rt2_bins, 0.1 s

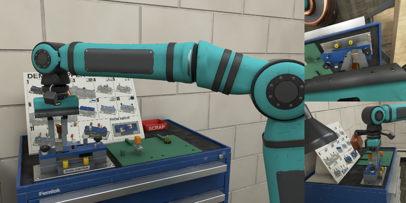R 573 396 89, 0 0 -100, 19 98 0, 19. Camera -133 594 323, 79 -58 -18, -59 -81 1

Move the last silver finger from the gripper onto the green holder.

0 128 126 135 128 128 128 255
